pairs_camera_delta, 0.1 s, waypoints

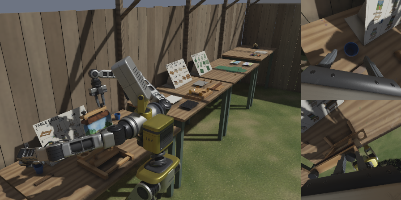R -330 27 1661, 18 95 25, 80 -29 52, 29. L -710 398 1529, -10 47 88, 99 -6 15, 82. Base. Camera 1036, 0 -93 -38

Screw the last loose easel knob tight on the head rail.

R: position x=+0 y=+0 z=+0 rotation rx=+6.3 ry=+34.3 rz=+9.2 grip=-28 | L: position x=+0 y=+0 z=+0 rotation rx=-0.3 ry=+0.6 rz=+0.2 | base forward=-1 left=+0 turn_left=+0.0
